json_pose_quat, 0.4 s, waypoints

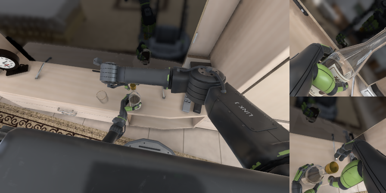R 434 133 263, 0 0 -100, 86 -50 0, 47, tips 15 16 125, 24 79 126, 6 79 125, -10 40 66, -22 39 60. L 442 126 87, 67 -74 0, -74 -67 -2, 56, tips 15 -12 124, 22 -83 125, 4 -83 125, -13 -84 121, -28 -87 109. Camera 85 13 809, 47 8 -88, 17 -98 0
{"right": {"position": [0.434, 0.133, 0.263], "rotation": [0.001, -0.867, -0.499, 0.000], "gripper": 0.047, "thumb": [0.015, 0.016, 0.125], "index": [0.024, 0.079, 0.126], "middle": [0.006, 0.079, 0.125], "ring": [-0.010, 0.040, 0.066], "little": [-0.022, 0.039, 0.060]}, "left": {"position": [0.442, 0.126, 0.087], "rotation": [0.282, 0.644, -0.295, 0.647], "gripper": 0.056, "thumb": [0.015, -0.012, 0.124], "index": [0.022, -0.083, 0.125], "middle": [0.004, -0.083, 0.125], "ring": [-0.013, -0.084, 0.121], "little": [-0.028, -0.087, 0.109]}}

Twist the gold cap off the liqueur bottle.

{"right": {"position": [0.434, 0.133, 0.251], "gripper": 0.029, "thumb": [0.015, 0.033, 0.121], "index": [0.023, 0.069, 0.124], "middle": [0.006, 0.071, 0.123], "ring": [-0.011, 0.040, 0.066], "little": [-0.021, 0.039, 0.060]}, "left": {"rotation": [0.281, 0.645, -0.296, 0.646], "gripper": 0.042, "thumb": [0.020, -0.066, 0.104], "index": [0.021, -0.051, 0.118], "middle": [0.005, -0.066, 0.121], "ring": [-0.012, -0.076, 0.120], "little": [-0.028, -0.083, 0.110]}}
